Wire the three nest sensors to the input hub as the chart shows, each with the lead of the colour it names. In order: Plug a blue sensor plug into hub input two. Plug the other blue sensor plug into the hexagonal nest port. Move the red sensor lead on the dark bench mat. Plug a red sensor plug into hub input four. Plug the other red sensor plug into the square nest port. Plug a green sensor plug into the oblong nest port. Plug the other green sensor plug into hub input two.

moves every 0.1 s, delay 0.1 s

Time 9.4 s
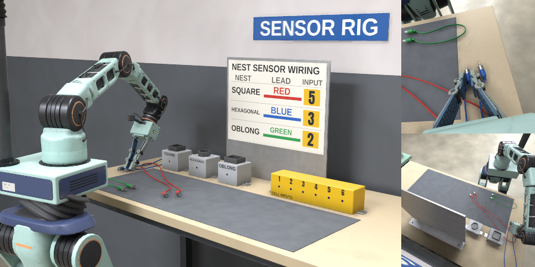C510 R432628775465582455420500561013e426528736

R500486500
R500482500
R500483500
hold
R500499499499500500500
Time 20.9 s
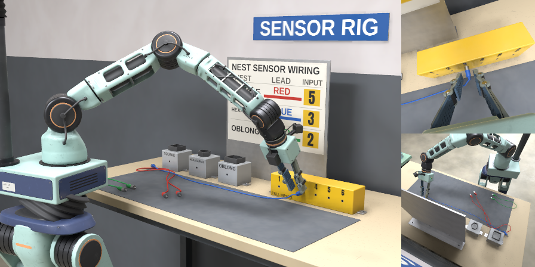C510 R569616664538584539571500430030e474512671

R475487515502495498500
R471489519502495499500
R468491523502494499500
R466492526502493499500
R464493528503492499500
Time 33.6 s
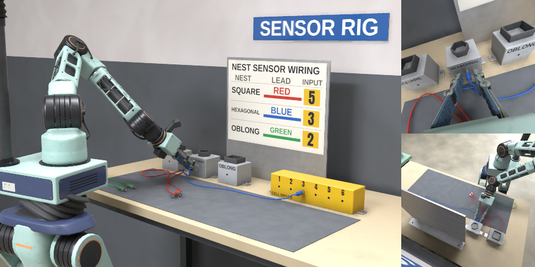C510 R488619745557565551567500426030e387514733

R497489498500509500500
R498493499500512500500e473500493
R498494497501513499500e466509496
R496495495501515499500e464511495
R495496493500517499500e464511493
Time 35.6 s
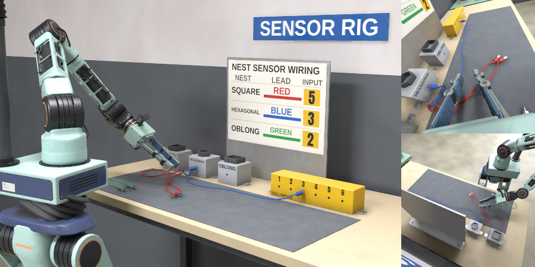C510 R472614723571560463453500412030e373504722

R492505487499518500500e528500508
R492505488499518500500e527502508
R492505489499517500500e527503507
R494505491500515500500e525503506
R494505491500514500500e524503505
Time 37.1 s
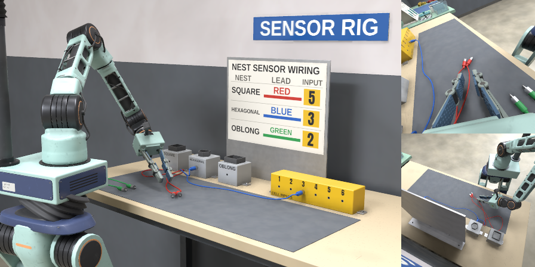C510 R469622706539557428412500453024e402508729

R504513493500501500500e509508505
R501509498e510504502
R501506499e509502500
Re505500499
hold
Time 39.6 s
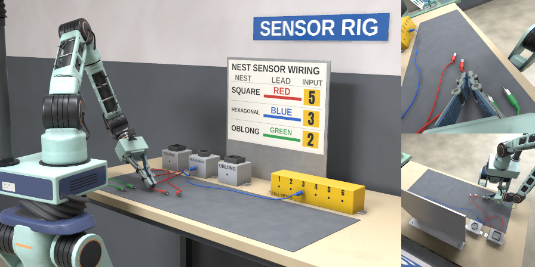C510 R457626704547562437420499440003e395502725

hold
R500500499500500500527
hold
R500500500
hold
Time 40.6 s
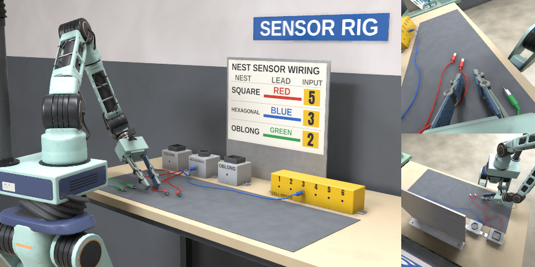C510 R457626704547562437420499440030e395502725

hold
R504492497500506500500
R510485493501512500500
R518487488501515500500
R522492485501517500500
R521502486500516500500
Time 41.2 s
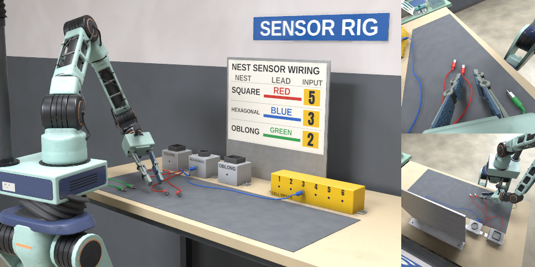C510 R462621700535562430411500455030e405500723

R518509488500514500500
R512514492500508500500
R506514496
R502510499501500499500
R501506500
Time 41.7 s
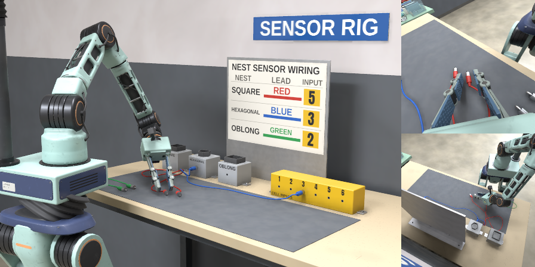C510 R469626696523562425404500471030e413506727

R500503500500500500500
hold
hold
hold
R500500500500500500470
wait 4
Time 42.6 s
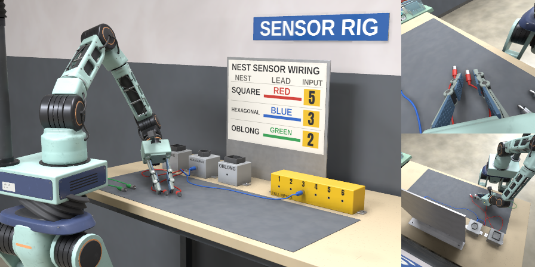C510 R469627696523563425404500471030e413507728

hold
hold
hold
hold
hold
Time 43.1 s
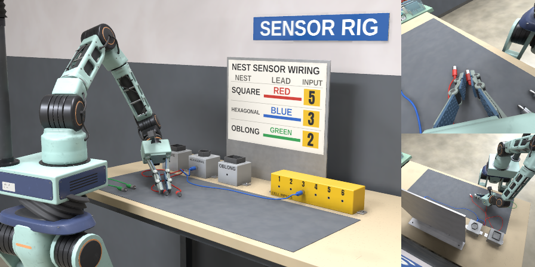C510 R469627696523563425404500471013e413507728

R500497500
R500492500
R500486499
R500481499
R500484500
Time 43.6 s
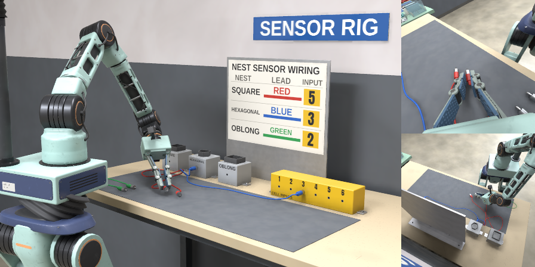C510 R469623696523563426404500471013e413504726

R500493500
hold
hold
hold
R511493496501495500500
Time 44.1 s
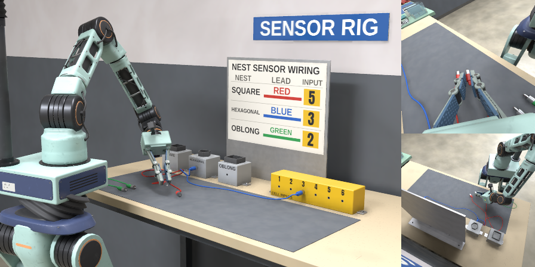C510 R469620696523563425404500471013e412502724

R523487492501490501500
R530487489502488502500
R535491487502486503500
R540496487502484504500
R543500486502483504500
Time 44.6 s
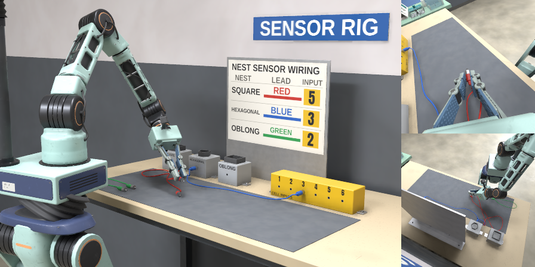C510 R483615690534566433412497452013e414496717

R545501487502482505500
R547500486503482505500
R547500486503482505500
R547500486503481505500
R547499486503481504500
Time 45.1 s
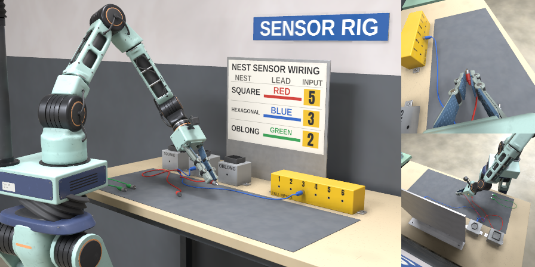C510 R508616683546573450433492426013e424492710

R546499485503481504500
R545499485503481503500
R543499485503482502500
R541499484503482502500
R540500482503481502500
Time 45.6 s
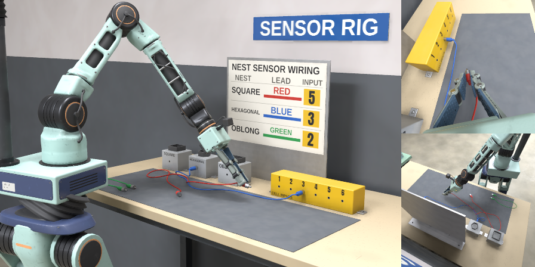C510 R534616673555580474466493406013e441491697

R536500480504481501500
R535499478503480500500e524512491
R532498477503481499500e524514491
R530498476503481498500e526514485
R530497474503481497500e529515479
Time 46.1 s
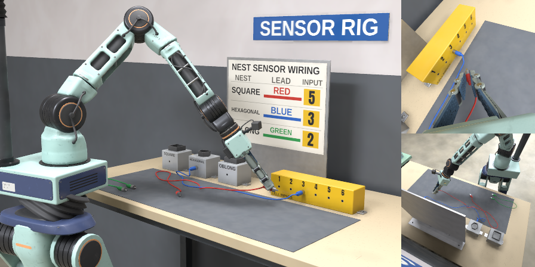C510 R552616661559581500501499400013e454497689

R529496475502482496500
R530497478502481496500
R531499483503481496500
R531501487503482495500
R529503491503483494500
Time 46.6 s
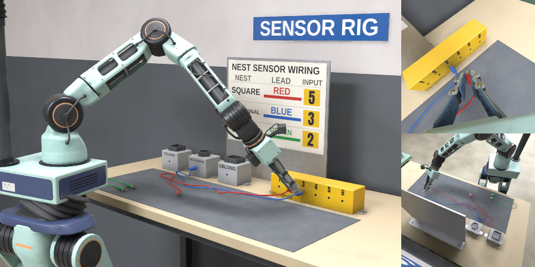C510 R567615651559577523533503406013e467505677

R527505492503482494500
R526507492503482494500
R522509493503484494500
R518509493503485493500
R514508493502487494500
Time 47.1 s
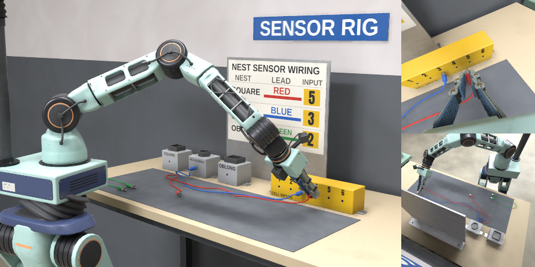C510 R581619646555568548564502423013e481524657

R510507494502490495500
R506504497501495497500
hold
hold
R500500500500500500500
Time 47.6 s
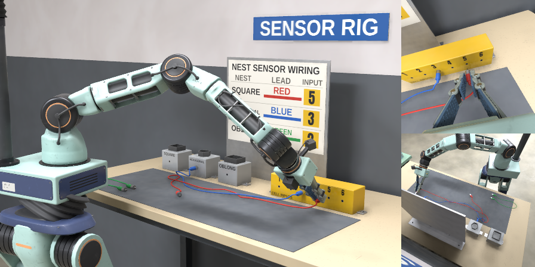C510 R584621644553565554571500429013e484531651

hold
hold
R503501502500499499500
R505502504
R506502504e503507501
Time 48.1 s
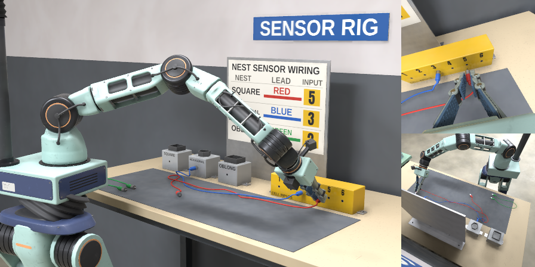C510 R585621645553565555572500430013e484532650

R506501505e503507503
R505500504
R503500503
R503500504
R505500506
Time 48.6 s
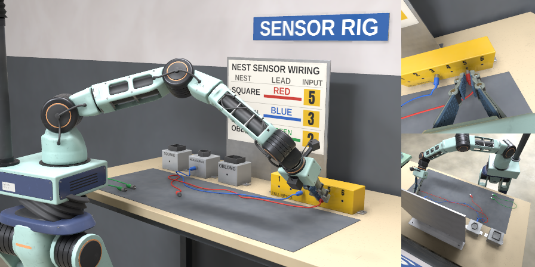C510 R587621647553565555572500430013e485534651

R506499506
R507499508
R509499510
R510499511
R510499511
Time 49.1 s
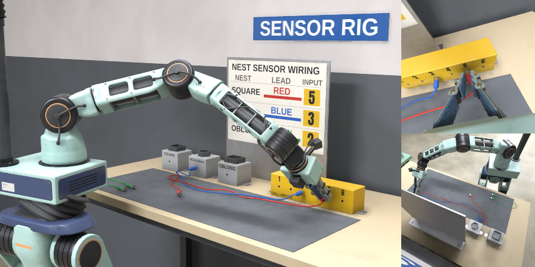C510 R589621648552566554572500430013e485535652

hold
hold
hold
hold
R503499504
R499499500
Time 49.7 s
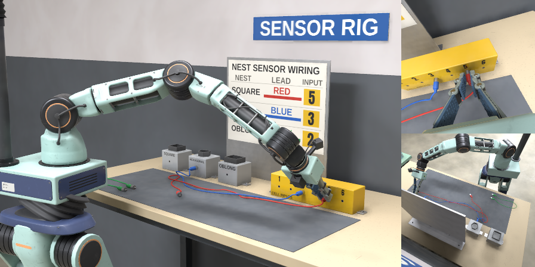C510 R589622649552566554572500430013e485536652

R499499500
R499499500501499499500
hold
hold
R499499500500500500517
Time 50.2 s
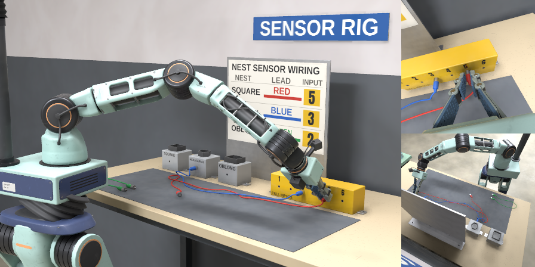C510 R589622649553564555572500430013e485535652

hold
hold
hold
hold
hold
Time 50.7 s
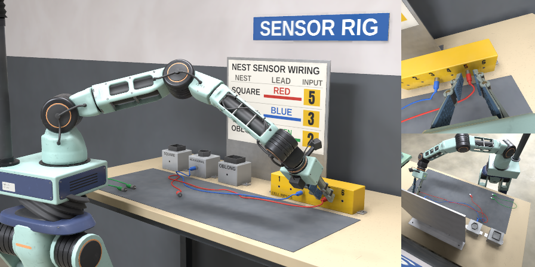C510 R589621649553564555572500430030e485535652

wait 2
Re499496492
R500500499e499495487
R498495496e497492490
R494488494
R492484496500503501500
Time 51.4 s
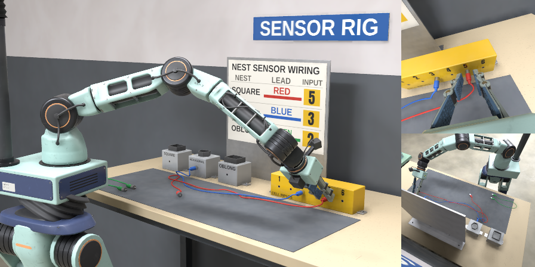C510 R588620648554564555572499430030e484532648

R491488501500507503500
R489492508500510504500
R487494511499513505500
R485495513499515505500
R483496515499516506500
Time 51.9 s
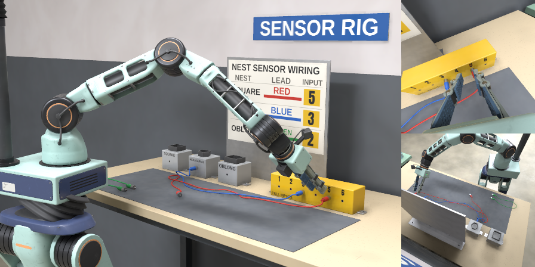C510 R582614651559568544558503419030e479519655

R481497515498517506500
R479496517498517506500
R477497518499518506500
R477501518499518505500e478481531
R476504518498518505500
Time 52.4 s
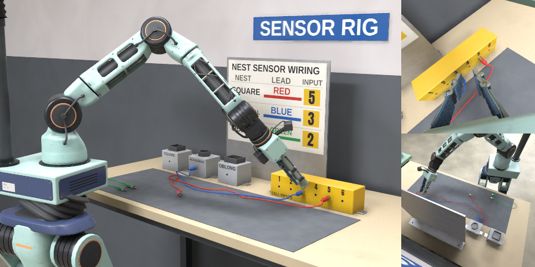C510 R571613660562575523528506404030e468504671

R474505518498518505500
R473505518498518505500
R470506519499518505500
R469505518499519503500
R469503516498519502500e485484493
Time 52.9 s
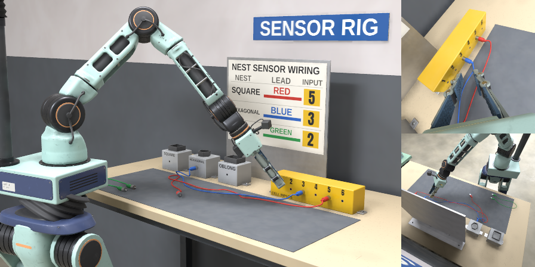C510 R556615670560580499494504400030e456496684

R466502518497519501500e487484487
R466499516497518499500e484489502
R461502518497518500500e483495516
R461502518497519499500e484498518
R460502517497519499500e486500518
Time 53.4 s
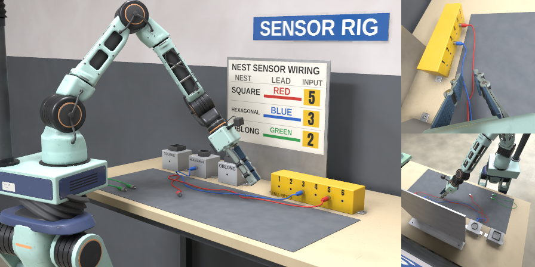C510 R537615679555579474460499409030e446490687

R459501517496519498500e487501519
R458501517496518498500e488503520
R459502516497518498500
R458501517497519497500
R458501517496518497500
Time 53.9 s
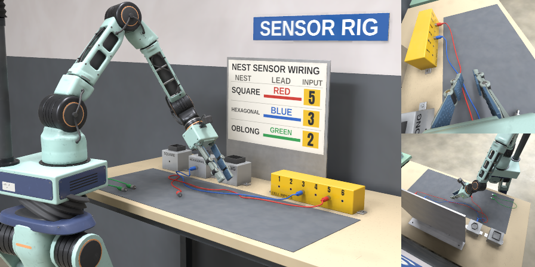C510 R514615688546574451430497428030e438490697

R459502516496517497500
R459501516497518497500
R460501515497517498500
R461501515497516498500
R464502514497515498500
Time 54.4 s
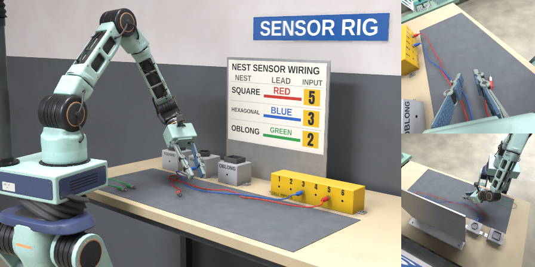C510 R490615697531567432410498456030e432495709

R468502513497513498500
R474504510497511498500
R477508508498510498500
R485507505499507499500
R494503503
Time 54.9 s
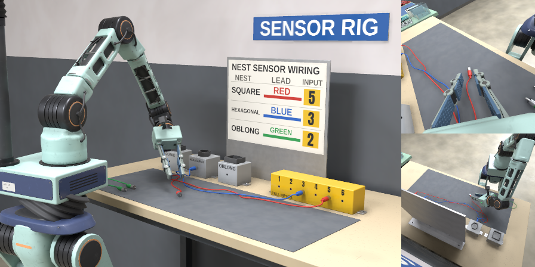C510 R477617702520562425403500474030e430500715

hold
hold
R504505491500501501500
R508510482
R510515478500501500500
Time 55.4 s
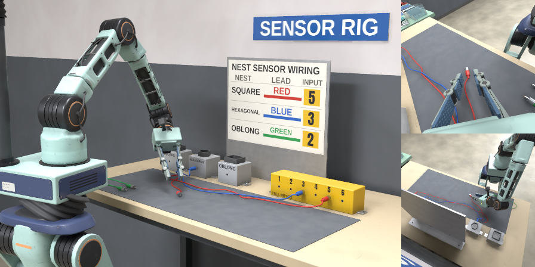C510 R477618700518562424403500476030e431501716

R509517480
R506517486
R503514493500500500500
R501509498
R500506500
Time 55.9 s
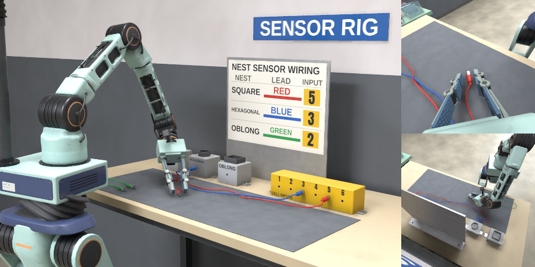C510 R480627692518562424403499477030e436505717

hold
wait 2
R500500500
R500500500500500500470
hold
hold
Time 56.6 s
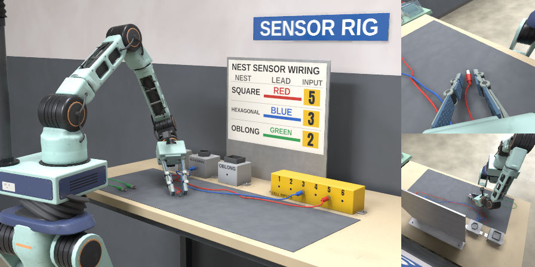C510 R480628692518562424403500477025e436506718

hold
hold
hold
R500499500
R500495500
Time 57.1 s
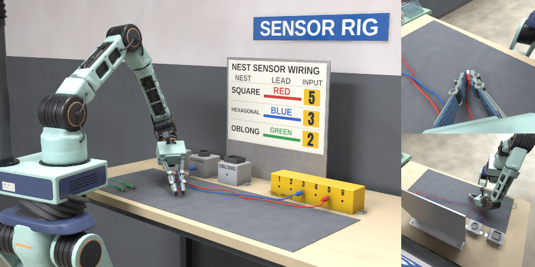C510 R480628692518562424403500477012e436506718

R500490500
R500484500
R499481499
R499487499
R500496500
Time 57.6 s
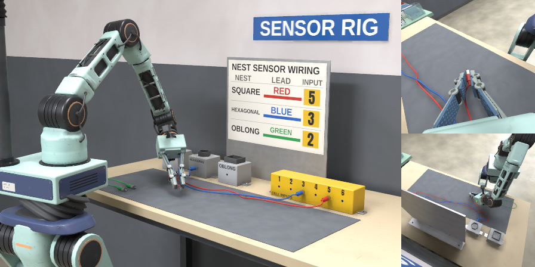C510 R480621692518562424403500477012e434502715

hold
hold
R498496505500495500500
R497493510500490500500
R496492514500487500500
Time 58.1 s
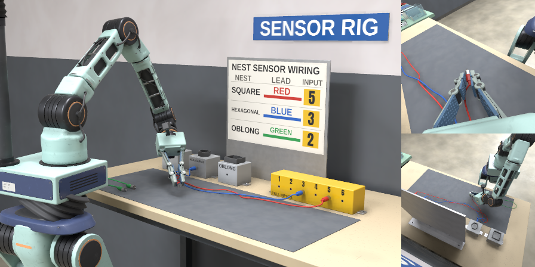C510 R480620693520562424403499474012e433500715

R496492516500485500500
R495492519500484500500
R493493521500482500500
R493495521500482500500
R494496523501481500500
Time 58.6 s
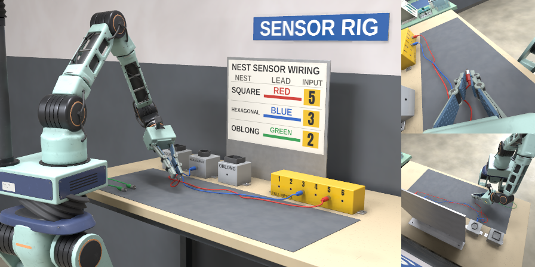C510 R477615703543562435417500444012e421494714

R493497524501481500500
R492498524500482500500
R492499525500481501500
R493499525500481500500
R493500525500481500500
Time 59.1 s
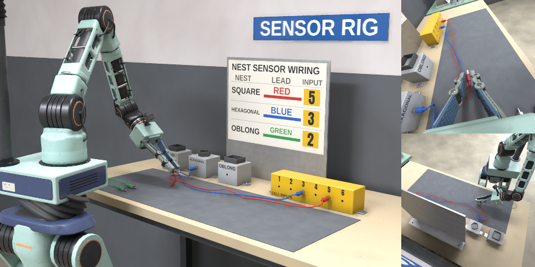C510 R474614715561563452439499421012e414491713

R493500525500481500500
R493500525500481501500
R492500524500481501500
R492500524501481500500
R493500525501481500500
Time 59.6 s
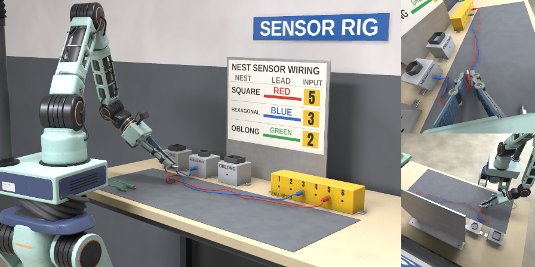C510 R470614729573564477471499404012e407489711

R493499525500481500500
R493499524500482500500
R492500525500482501500
R492500525500481501500
R492501525500480500500
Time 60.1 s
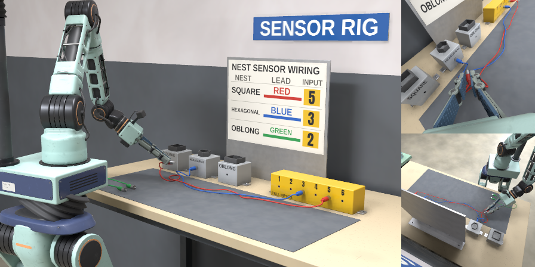C510 R466614742577564504506499400012e404487709

R492501524501481500500
R492502524501481500500
R492503524500481501500
R493505523500481500500
R494506522500482500500
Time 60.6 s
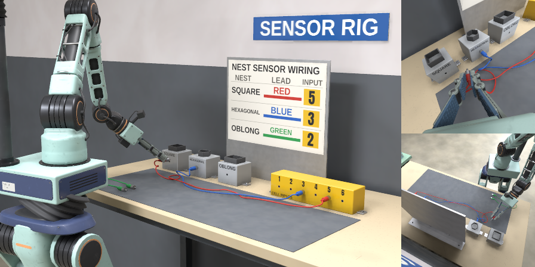C510 R462615756570565531541499409012e404486708

R494507519500483500500e521503501
R494508517500483501500e528504500
R495509514500485501500e527505499
R496508512500488500500e524506499
R498504507500493500500e516503499
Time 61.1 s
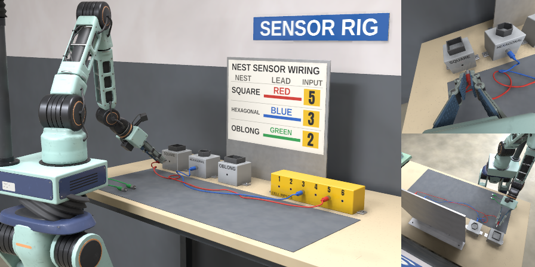C510 R458619766556565551567500426012e415488709

hold
hold
R500500500
R501500501
R503502503501500500500
